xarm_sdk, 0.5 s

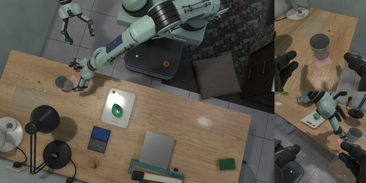R 357 -400 234, 61 42 -67, 57 -82 0, 99, tips 0 -62 177, 15 60 178, -15 60 178. L 569 -394 156, 37 -62 -69, -86 -51 0, 119, tips 0 72 177, 15 -70 178, -15 -70 178. Camera 696 3 1292, -12 -3 -99, -27 96 1
right.set_servo_cartesian([357.4, -400.1, 233.7, -179.9, -48.1, 34.6])
right.set_gripper_position(554)
right.move_thumb(0.0, -61.7, 176.8)
right.move_index(15.2, 60.3, 178.1)
right.move_middle(-15.2, 59.8, 178.4)
left.set_servo_cartesian([569.1, -393.6, 156.3, 179.9, -46.2, -59.2])
left.set_gripper_position(664)
left.move_thumb(0.0, 71.8, 176.7)
left.move_index(15.2, -69.7, 178.5)
left.move_middle(-15.2, -69.6, 178.4)

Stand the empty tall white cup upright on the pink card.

finish()
